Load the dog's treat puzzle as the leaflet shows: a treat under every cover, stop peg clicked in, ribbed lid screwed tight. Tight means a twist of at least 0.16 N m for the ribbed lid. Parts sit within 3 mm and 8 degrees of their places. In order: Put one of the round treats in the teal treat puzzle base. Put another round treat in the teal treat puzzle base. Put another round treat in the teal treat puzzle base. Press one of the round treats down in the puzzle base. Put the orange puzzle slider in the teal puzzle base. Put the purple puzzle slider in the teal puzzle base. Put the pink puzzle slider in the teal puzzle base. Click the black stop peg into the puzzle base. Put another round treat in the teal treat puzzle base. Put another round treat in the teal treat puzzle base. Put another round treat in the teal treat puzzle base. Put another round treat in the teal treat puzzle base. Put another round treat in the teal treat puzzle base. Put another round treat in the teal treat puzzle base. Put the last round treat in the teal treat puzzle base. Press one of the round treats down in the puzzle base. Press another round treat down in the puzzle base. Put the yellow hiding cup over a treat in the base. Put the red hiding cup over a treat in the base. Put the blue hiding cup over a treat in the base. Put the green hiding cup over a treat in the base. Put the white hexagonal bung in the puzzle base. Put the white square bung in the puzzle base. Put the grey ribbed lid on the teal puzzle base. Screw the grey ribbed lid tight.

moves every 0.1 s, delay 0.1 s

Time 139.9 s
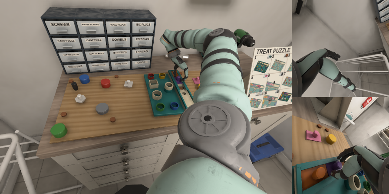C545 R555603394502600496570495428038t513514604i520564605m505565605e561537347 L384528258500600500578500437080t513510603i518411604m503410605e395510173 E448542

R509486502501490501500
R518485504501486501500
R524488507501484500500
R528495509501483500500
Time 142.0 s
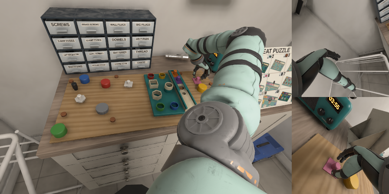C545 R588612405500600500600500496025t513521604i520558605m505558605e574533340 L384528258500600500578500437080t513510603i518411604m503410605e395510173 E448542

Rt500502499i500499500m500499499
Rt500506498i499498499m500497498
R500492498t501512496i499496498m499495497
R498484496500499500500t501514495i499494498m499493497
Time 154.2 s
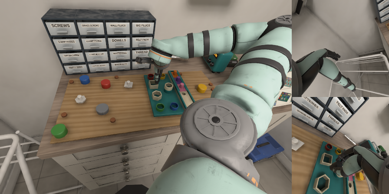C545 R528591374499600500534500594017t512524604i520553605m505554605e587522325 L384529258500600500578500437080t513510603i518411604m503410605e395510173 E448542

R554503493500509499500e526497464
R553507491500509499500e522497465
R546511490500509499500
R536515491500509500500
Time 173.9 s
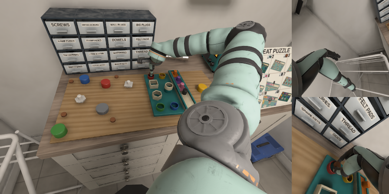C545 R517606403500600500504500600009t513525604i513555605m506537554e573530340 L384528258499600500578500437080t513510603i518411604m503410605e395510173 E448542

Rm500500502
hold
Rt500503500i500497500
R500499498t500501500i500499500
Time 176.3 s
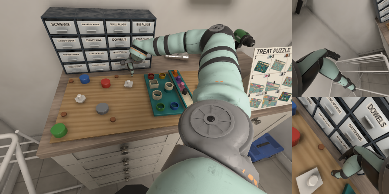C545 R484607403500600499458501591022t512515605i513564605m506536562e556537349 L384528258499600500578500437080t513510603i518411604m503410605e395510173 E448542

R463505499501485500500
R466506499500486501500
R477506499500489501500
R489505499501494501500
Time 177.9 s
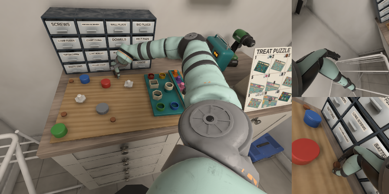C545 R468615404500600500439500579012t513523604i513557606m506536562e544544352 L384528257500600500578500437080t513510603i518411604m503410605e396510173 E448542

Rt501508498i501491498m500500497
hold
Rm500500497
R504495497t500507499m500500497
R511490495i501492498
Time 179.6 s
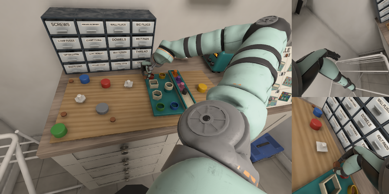C545 R511601388500600501439499579009t513524604i513554605m506538553e581524332 L384528258500600500578500437080t513510603i518411604m503410605e395510173 E448542

R518504492
R508504496
R502502498
hold
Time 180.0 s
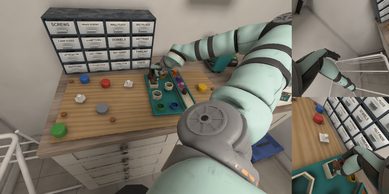C545 R520604385500600500439500579009t513524604i513554605m506538553e584521328 L384528258500600500578500437080t513510603i518411604m503410605e395510173 E448542

hold
hold
R501499498t500504499i500497499
R501500498t500501500i500499500
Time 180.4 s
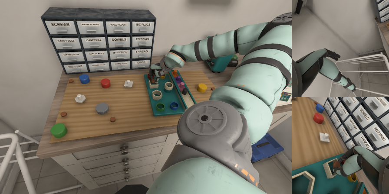C545 R520604385500600500439500579009t513524604i513555605m506538553e584521328 L384528258500600500578500437080t513510603i518411604m503410605e395510173 E448542

Rt500499500i500501500
Rt500498500i500501500
Rt500497500i500502500
Rt500497500i500503500
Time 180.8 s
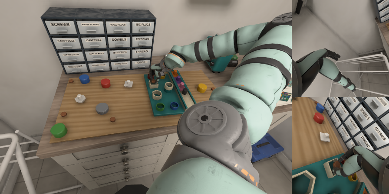C545 R520604385500600500439500579012t512522605i512557605m506538553e584521328 L384528258500600500578500437080t513510603i518411604m503410605e395510173 E448542

Rt500493500i500507500m500499503
Rm500500505
Rm500500505
Rm500500505
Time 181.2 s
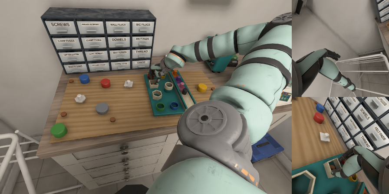C545 R520604385500600500439500579021t512516605i512563605m506537557e584521328 L384528258500600500578500437080t513510603i518411604m503410605e395510173 E448542

Rm500499504
Rm500499503
hold
R500497499m500500501
R500491499
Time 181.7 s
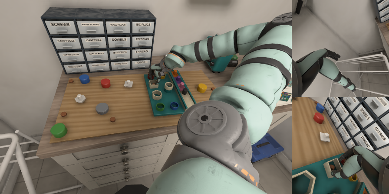C545 R520604385500600500439500579022t512515605i512563605m506536562e584521328 L384528258500600500578500437080t513510603i518411604m503410605e395510173 E448542

R500484498
R500480498
R501482499
R500489499
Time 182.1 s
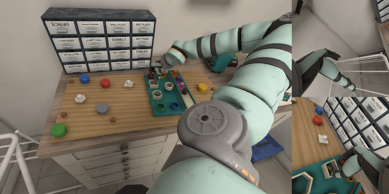C545 R520598385500600500439500579022t512515605i512564605m506536562e586519325 L384528258500600500578500437080t513510603i518411604m503410605e395510173 E448542

hold
hold
hold
Rt501500500i500501500
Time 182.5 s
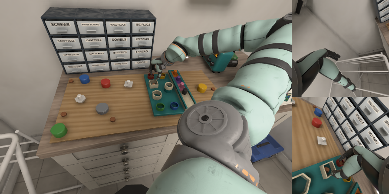C545 R520597385500600500439500579022t512515605i512564605m506536562e586519325 L384528258500600500578500437080t513510603i518411604m503410605e395510173 E448542

Rt516507500i500511500m499500507
Rt537525493i503526497m498511529
Rt544543479i506543486m497548543
Rt529555466i507541482m499585521
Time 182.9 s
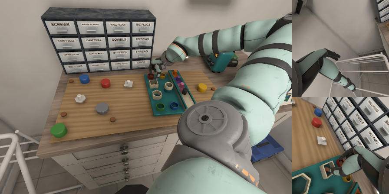C545 R520597385500600500439500579021t528521605i513574605m505536572e586519325 L384528258500600500578500437080t513510603i518411604m503410605e395510173 E448542

Rt500553462i507529482m500583495
Rt492533474i505516487
Rt494513489i503506494
Rt496501500i498492507m500495503
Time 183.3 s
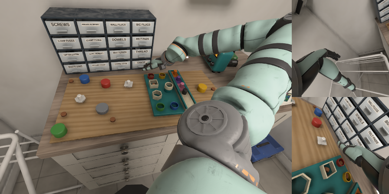C545 R520597385500600500439500579027t553583565i521617585m504627588e586519325 L384528258500600500578500437080t513510603i518411604m503410605e395510173 E448542

Rt495488508i492465522m499456519
Rt486476511i493438522m500420502
Rt478466506i496434512m502422473
Rt474465496i499456502m503451458
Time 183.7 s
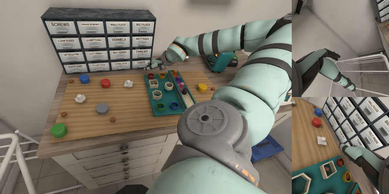C545 R520597385500600500439500579000t543569574i514576607m503567602e586519325 L384528258500600500578500437080t513510603i518411604m503410605e395510173 E448542

Rt480475494i500480497
Rt488487496i500493498
Rt494494497i500496499m500499496
R501499498
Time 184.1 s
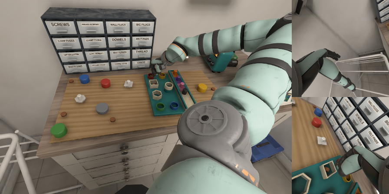C545 R520597385500600500439500579000t520539569i514543606m506537564e586519325 L384528258500600500578500437080t513510603i518411604m503410605e395510173 E448542

R501503497i500498499
R501506496t499499499
R502508496t499499500i500499500
R502509496i500499500
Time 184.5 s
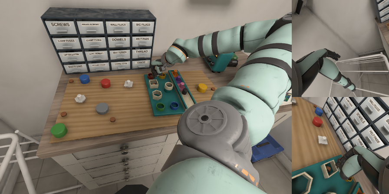C545 R520598384500600500439500579000t519538568i514540604m505536563e586520325 L384528258500600500578500437080t513510603i518411604m503410605e395510173 E448542

R501508495
R501508496i500499500
R501508497
R500507498
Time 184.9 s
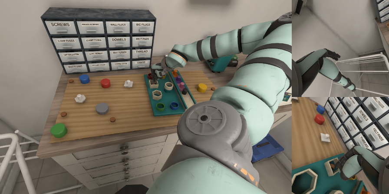C545 R521604383500600500439500579000t518537568i514540605m505536563e585520326 L384528258500600500578500437080t513510603i518411604m503410605e395510173 E448542

R500504498
R500502499
hold
R501500499
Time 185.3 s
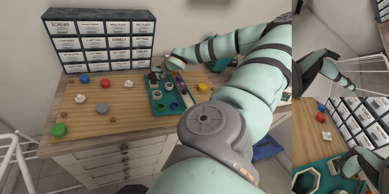C545 R521606383500600500439500579000t518537568i515539604m505536563e585521327 L384528258500600500578500437080t513510603i518411604m503410605e395510173 E448542

R502499501i500502501
R503499503
R504499503
R504499503
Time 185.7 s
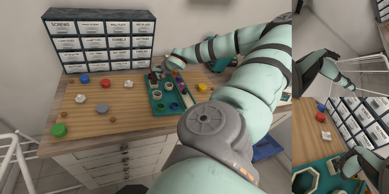C545 R522606384500600500439500579000t518537568i515539604m505536563e585521327 L384528258500600500578500437080t513510603i518411604m503410605e395510173 E448542

R503500504i499502501
R502500504
R500501503
R497503503
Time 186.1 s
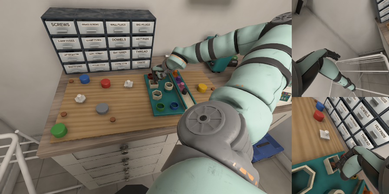C545 R522606386500600500439500579000t518537568i514540605m505536563e584521328 L384528258500600500578500437080t513510603i518411604m503410605e395510173 E448542

R497504501
R499505499i499503501
R501506497
R501507497
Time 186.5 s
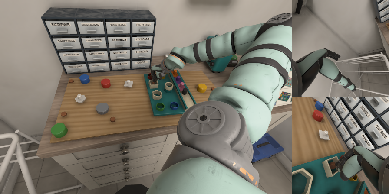C545 R521606387499600501439499579000t518537568i514542605m505536563e584522329 L384528258500600500578500437080t513510603i518411604m503410605e395510173 E448542

R501506498i500499500
R501499498i500498499
R503492496
R504486494
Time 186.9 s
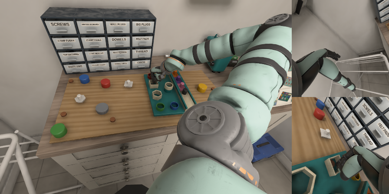C545 R521608386500600500439500579000t518537568i514541605m505536563e583522328 L384528258500600500578500437080t513510603i518411604m503410605e395510173 E448542

R502479494i500499500e508496491
R499476496i500498499
R499484497i500499500
hold
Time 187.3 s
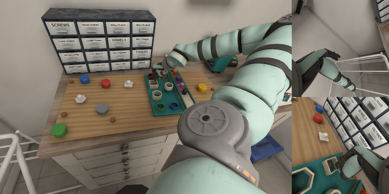C545 R522601384500600500439500579000t518537568i515539604m505536563e586520325 L384528258500600500578500437080t513510603i518411604m503410605e395510173 E448542

hold
hold
R495494499
R488490499
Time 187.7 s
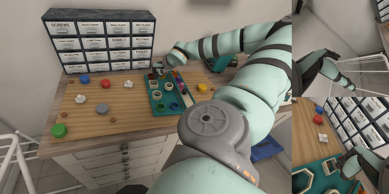C545 R522600384500600500439500579000t518537568i514540605m505536563e586520325 L384528258500600500578500437080t513510603i518411604m503410605e395510173 E448542

R479491500
R472492500
R473494500
R478496499
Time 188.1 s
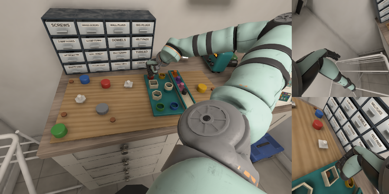C545 R512597385500600500439500579000t518537568i514540605m505536563e582523330 L384528258500600500578500437080t513510603i518411604m503410605e395510173 E448542

R488497498
hold
hold
hold
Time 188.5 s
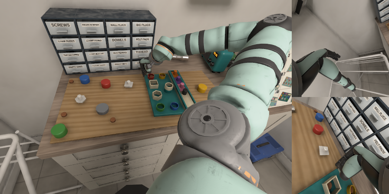C545 R507597385500600500439500579000t518537568i514540605m505536563e581523332 L384528258500600500578500437080t513510603i518411604m503410605e395510173 E448542

R500498499i500501500
Rt499500506i499508502
Rt498493525i498524504
Rt496472536i497535503
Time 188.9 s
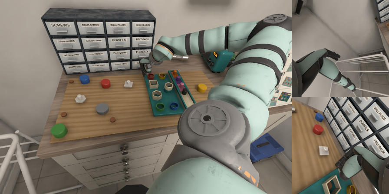C545 R507597385500600500439500579000t518537571i514542605m505536563e581524332 L384528258500600500578500437080t513510603i518411604m503410605e395510173 E448542

Rt496457529i499542498
Rt497460514i500530496
Rt499474501
Rt499488498
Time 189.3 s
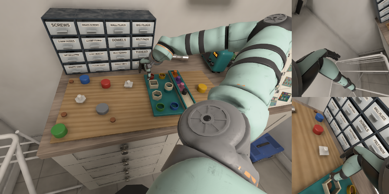C545 R507596385500600500439500579051t513497605i512585605m505536563e581524332 L384528258500600500578500437080t513510603i518411604m503410605e395510173 E448542

hold
hold
Rt500499500
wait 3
R494497499t500503501i500497501
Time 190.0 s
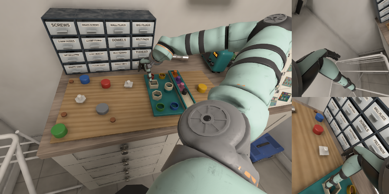C545 R507597385500600500439500579060t513489603i513588604m505536563e581524332 L384528258500600500578500437080t513510603i518411604m503410605e395510173 E448542

R486495499t500508501i500492501
R474496500t500512501i500488501
R462497500t500512500i500489500
R455498500t500511500
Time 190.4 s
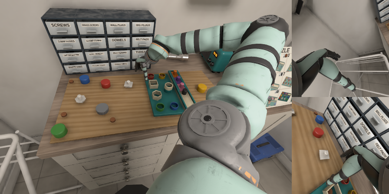C545 R498596385500600500439500579045t513499605i513577607m505536563e574527338 L384528258499600500578500437080t513510603i518411604m503410605e395510173 E448542

R452499500t500512500i500494499
R452500500t500507500i500490500
R452500500t500511500m500500499
R452502499t500501500i500499500e457512516
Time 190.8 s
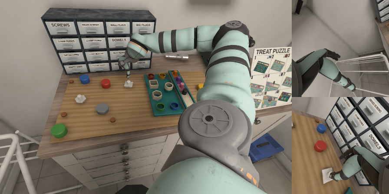C545 R477596386500600499439501579029t513510605i513567606m505536563e559534347 L384528258500600500578500437080t513510603i518411604m503410605e395510173 E448542

R452502499t500503500i500498500
R452503500t500504499i501491498
R453504500t501519496i502477495m500500498
R453504500t500502500i500498500m500500501
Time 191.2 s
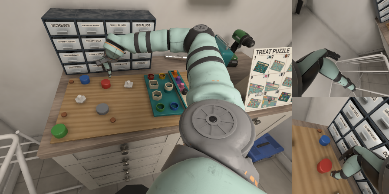C545 R455598386500600499439501579020t513516604i513560605m505536562e539539352 L384529258499600500578500437080t513510603i518411604m503410605e395510173 E448542

R453506501t499497501i499507502m500500501
R453507501i499513502
R453508500
R454509500t500498500i500502500
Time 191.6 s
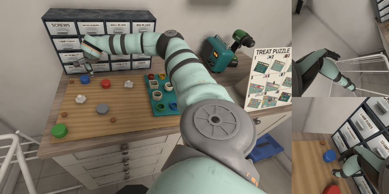C545 R434602387501600499439501579020t512517605i513562605m505536562e517545350 L384529258499600500578500437080t513510603i518411604m503410605e396510173 E448542

R455511500
R461514501
R470515501
R483513500
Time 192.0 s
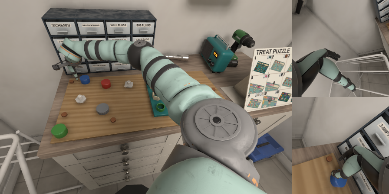C545 R415608387501600499439501579022t512515604i513564606m505536562e497552342 L384529258500600500578500437080t513510603i518411604m503410605e396510173 E448542

R494510500
R500505500
hold
hold
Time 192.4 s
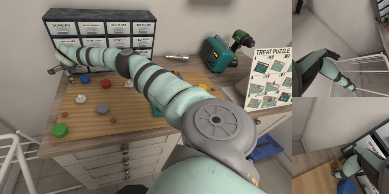C545 R412612387500600500439500579022t512515604i513564606m505536562e494555340 L384529257500600500578500437080t513510603i518411604m503410605e396510173 E448542

R501498499
hold
R499498500500499500500
R498499501
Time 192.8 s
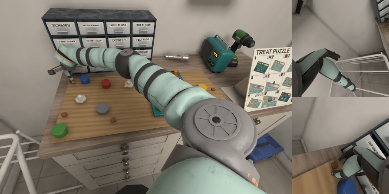C545 R412612388500600500439500579022t512515604i513564606m505536562e493555340 L384529258500600500578500437080t513510603i518411604m503410605e396510173 E448542

hold
hold
hold
R502498499
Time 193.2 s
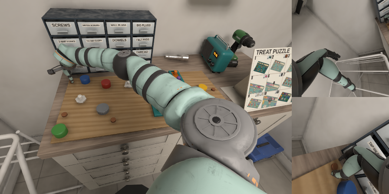C545 R411612388500600500438500579022t512515604i513564606m505536562e492555339 L384529258500600500578500437080t513510603i518411604m503410605e396510173 E448542

R502499499t500503500i500496500
R502504499t500506500i500494500
R502508499i500494500
R501505499t500505500i500494500
Rt500504500i500495500
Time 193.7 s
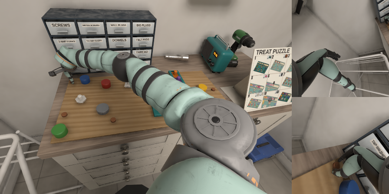C545 R411615388500600500438500579013t512521604i513558606m505536562e492557338 L384529258500600500578500437080t513510603i518411604m503410605e396510173 E448542

R502498498t500502500i500498500
Rt501504499i501494498m500500499
Rt501508498i501490497m500500497
hold
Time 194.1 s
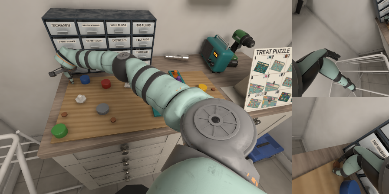C545 R411615388500600500438500579009t513523604i513554605m505536561e492557338 L384529258500600500578500437080t513510603i518411604m503410605e396510173 E448542

Ri501493498m500500497
R502497499t501508498m500500497
R501492499
R503485499m500500497
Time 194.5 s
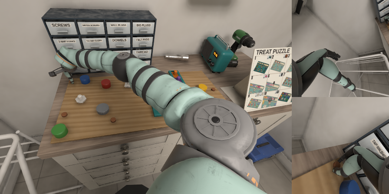C545 R411614388500600500438500579009t513524604i513554605m506537558e492556338 L384529258500600500578500437080t513510603i518411604m503410605e396510173 E448542

R512478497
R523474494
R537478491m500500498
R547485489
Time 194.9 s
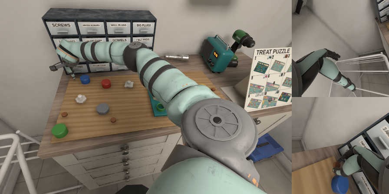C545 R418606387500600501438499579009t513524604i513554605m506537556e500550344 L384529257500600500578500437080t513510603i518411604m503410605e396510173 E448542

R551490489
R552492489m500501498
R551493489
R551494488
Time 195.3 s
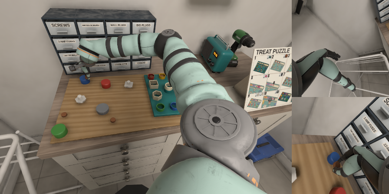C545 R442602382499600501438499579009t513524604i513554605m506537553e529541352 L384529258500600500578500437080t513510603i518411604m503410605e395510173 E448542

R551495488
R551496489
R551496489
R551496489
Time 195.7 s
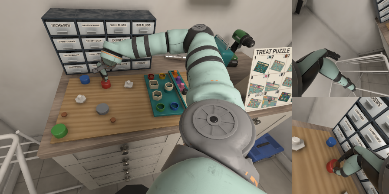C545 R464600377499600501438499579009t513524604i513554605m506538553e551536350 L384529258500600500578500437080t513510603i518411604m503410605e395510173 E448542

R551497489
R551498489
R551498490
R551498491
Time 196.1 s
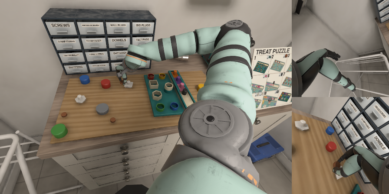C545 R486600373500600501438499579009t513524604i513554605m506538553e570529341 L384529258500600500578500437080t513510603i518411604m503410605e395510173 E448542

R551499492
R551500492
R551502490
R549504488
